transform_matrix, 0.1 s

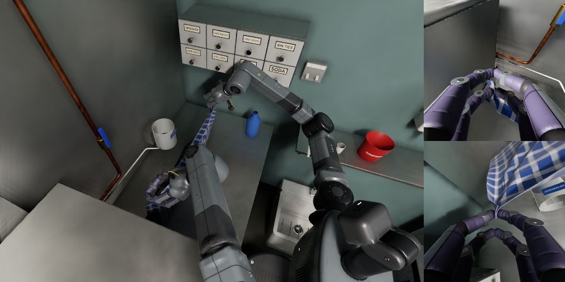R 678 -590 346, 58 -31 -75, 49 87 2, 0, tips 22 -5 176, 22 14 176, -22 6 177, -22 -6 177. L 676 -20 347, 73 32 -60, 41 -91 2, 0, tips 22 5 177, 22 -7 178, -22 -9 176, -22 10 177. Camera 364 235 1078, 22 -60 -77, -93 -36 1
right matrix: -0.649 0.490 0.582 0.678 0.380 0.871 -0.310 -0.590 -0.659 0.020 -0.752 0.346; gripper: 0.000; thumb: 0.022 -0.005 0.176; index: 0.022 0.014 0.176; middle: -0.022 0.006 0.177; ring: -0.022 -0.006 0.177
left matrix: 0.543 0.412 0.732 0.676 0.262 -0.911 0.318 -0.020 0.798 0.020 -0.603 0.347; gripper: 0.000; thumb: 0.022 0.005 0.177; index: 0.022 -0.007 0.178; middle: -0.022 -0.009 0.176; ring: -0.022 0.010 0.177

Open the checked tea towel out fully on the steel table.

right matrix: -0.675 0.491 0.551 0.642 0.393 0.871 -0.295 -0.590 -0.625 0.017 -0.780 0.307; thumb: 0.022 0.020 0.162; index: 0.022 -0.023 0.157; middle: -0.022 -0.032 0.154; ring: -0.022 0.031 0.153
left matrix: 0.555 0.428 0.713 0.641 0.259 -0.904 0.340 -0.020 0.790 -0.004 -0.613 0.309; thumb: 0.022 -0.021 0.162; index: 0.022 0.032 0.154; middle: -0.022 0.026 0.156; ring: -0.022 -0.027 0.155
